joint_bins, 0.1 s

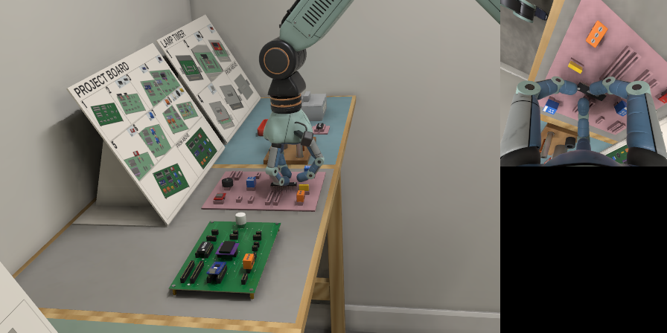R joints 14 27 102 4 42 -12, 459 -122 870, 0 0 -100, 100 -8 0, 21, tips 0 -19 132, 16 9 132, -16 9 132. Torso joints 230. Camera 397 1049 1354, 11 -93 -36, -99 -9 -8

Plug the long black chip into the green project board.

128 129 128 128 127 128 38 128 128 128 128 128 128 128 128 128 128
